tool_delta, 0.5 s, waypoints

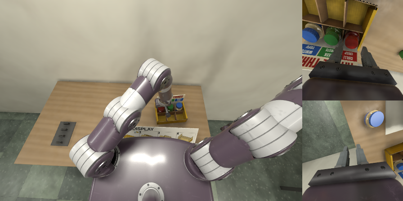R 417 747 187, 0 100 0, -98 0 18, 24. L 69 787 420, -3 96 28, -99 0 -12, 55. Base. Camera 908, 0 86 51, 100 0 0

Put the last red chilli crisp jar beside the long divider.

R500500500500500500500 L485691475506507548500 B500500500
